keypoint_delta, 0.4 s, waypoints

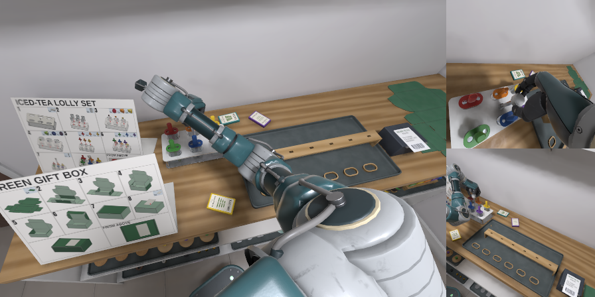R -116 519 496, 0 100 1, 53 0 85, 27, tips 15 25 124, 24 66 125, 6 67 126, -10 43 56, -22 42 51. Base. Head -34 54. Camera 1589, 0 82 58, 100 0 0

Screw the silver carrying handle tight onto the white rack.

R501501499493499490506499511t500493500i500509500m500508500r500500501l500500500 B500500500
